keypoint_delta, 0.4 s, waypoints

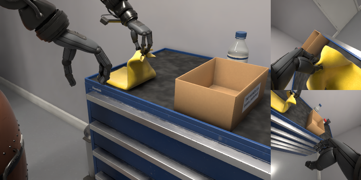R -106 211 507, 0 100 0, 95 0 32, 45, tips 13 10 104, 17 68 105, 4 68 105, -10 69 102. L 20 272 892, 10 99 -9, -77 13 62, 1, tips 13 -29 105, 19 -44 106, 2 -43 106, -11 -38 103. Camera 1293, -1 43 90, 100 2 0

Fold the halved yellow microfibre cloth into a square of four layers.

R499499500504501501496501499t500500500i500500500m500500500r500500500 L439534553527494472517490476t502479492i497511495m502507497r500500500
